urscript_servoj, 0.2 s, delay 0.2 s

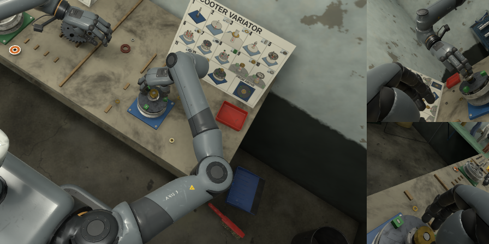R joints 73 47 -68 83 118 -72 -67, 574 -57 130, 0 0 -100, -36 93 0, 46, tips 17 14 124, 26 76 125, 6 76 124, -13 40 66. L joints 38 69 -33 93 137 -53 -67, 599 190 185, 16 -51 -84, -25 81 -54, 31, tips 17 -23 123, 26 -70 124, 6 -71 125, -15 -71 121. Torso joints 663. Base. Camera 103 -277 1106, 41 7 -91, 52 -84 17
servoj([1.2737, 0.8263, -1.1827, 1.4537, 2.0680, -1.2549, -1.1776]) # right
rq_move(134) # right
set_thumb([0.017, 0.014, 0.124]) # right
set_index([0.026, 0.076, 0.125]) # right
set_middle([0.006, 0.076, 0.124]) # right
set_ring([-0.013, 0.040, 0.066]) # right
servoj([0.6621, 1.2054, -0.5767, 1.6232, 2.3884, -0.9291, -1.1758]) # left
rq_move(172) # left
set_thumb([0.017, -0.023, 0.123]) # left
set_index([0.026, -0.070, 0.124]) # left
set_middle([0.006, -0.071, 0.125]) # left
set_ring([-0.015, -0.071, 0.121]) # left
set_torso([0.663])
set_base([0.000, 0.000, 0.0000])

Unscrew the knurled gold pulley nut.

servoj([1.2755, 1.0483, -1.3231, 1.8296, 1.7228, -0.7890, -0.3360]) # right
rq_move(130) # right
set_thumb([0.017, 0.015, 0.124]) # right
set_index([0.026, 0.078, 0.125]) # right
set_middle([0.006, 0.078, 0.125]) # right
set_ring([-0.013, 0.040, 0.067]) # right
rq_move(173) # left
set_thumb([0.017, -0.023, 0.124]) # left
set_middle([0.006, -0.070, 0.125]) # left
set_base([0.000, 0.000, 0.0005])
